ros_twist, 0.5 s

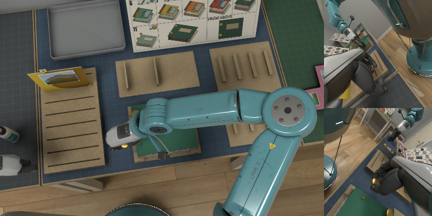R 386 -61 75, 0 0 -100, 2 100 0, 14, tips 15 30 124, 24 60 125, 5 60 125. L 346 227 93, 0 0 -100, -1 100 0, 23, tips 16 -20 106, 17 -73 107, 6 -44 74. Base. Camera 199 -143 979, 29 -4 -95, -14 -99 0

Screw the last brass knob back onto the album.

right_twist: {linear: {x: 0.000, y: -0.014, z: 0.003}, angular: {x: 0.00, y: 0.00, z: 0.69}}
right_gripper: {position: 0.000}
right_thumb: {thumb_x: -0.001, thumb_y: -0.005, thumb_z: 0.003}
right_index: {index_x: 0.001, index_y: 0.005, index_z: 0.003}
right_middle: {middle_x: 0.000, middle_y: 0.003, middle_z: 0.002}
left_twist: {linear: {x: 0.000, y: 0.000, z: 0.000}, angular: {x: 0.00, y: 0.00, z: 0.00}}
left_gripper: {position: 0.023}
left_thumb: {thumb_x: 0.000, thumb_y: 0.000, thumb_z: 0.000}
left_index: {index_x: 0.000, index_y: 0.000, index_z: 0.000}
left_middle: {middle_x: 0.000, middle_y: 0.000, middle_z: 0.000}
cmd_vel: {linear: {x: 0.000, y: 0.000}, angular: {z: 0.000}}
